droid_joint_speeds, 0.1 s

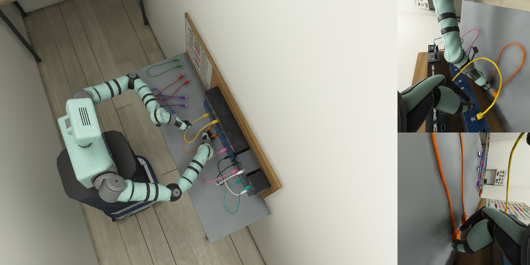R joints 56 34 -51 63 100 -37 -87, 650 -99 868, 70 8 -71, -11 99 0, 13, tips 12 21 104, 12 57 106, 6 36 62. L joints 69 30 -59 108 50 -87 28, 529 -22 1026, 66 26 -71, -36 93 0, 0, tips 13 -32 105, 14 -47 106, 5 -37 62. Torso joints 280. Base. Camera 286 -609 2576, 16 31 -94, 91 -42 2

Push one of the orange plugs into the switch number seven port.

[0.00, -0.04, 0.00, -0.06, 0.01, 0.01, -0.05, 0.93, 0.001, 0.020, 0.000, 0.000, -0.022, 0.001, 0.000, 0.000, 0.000, 0.00, 0.00, 0.00, -0.01, 0.00, 0.01, 0.00, 1.00, 0.000, 0.000, 0.000, 0.000, 0.000, 0.000, 0.000, 0.000, 0.000, 0.000, 0.000, 0.000, 0.00]
